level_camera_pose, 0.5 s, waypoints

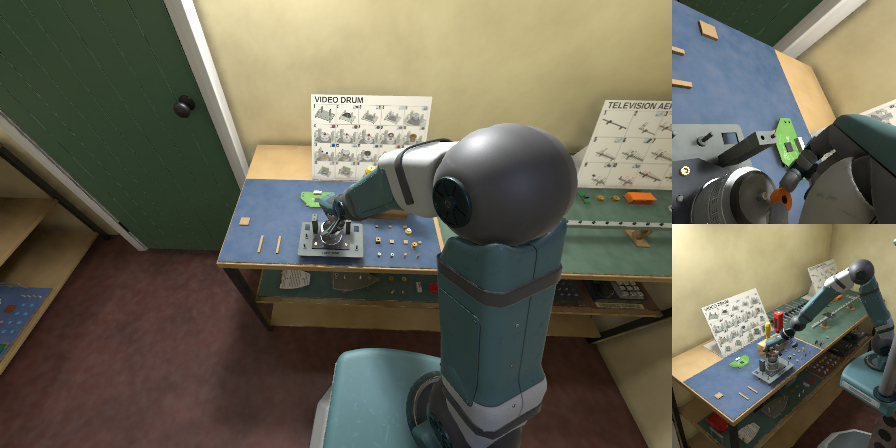R -7 629 484, 11 99 10, -53 -2 85, 5, tips 18 32 107, 18 60 108, 6 45 63. Base. Head 10 53. Camera 729, 0 80 60, 100 0 0
R498657371511599510447498585005t500500500i500500500m500500500 B500500500 E500500

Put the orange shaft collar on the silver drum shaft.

R498657371511599509447498584002t500502499i500497498m500499503 E499500
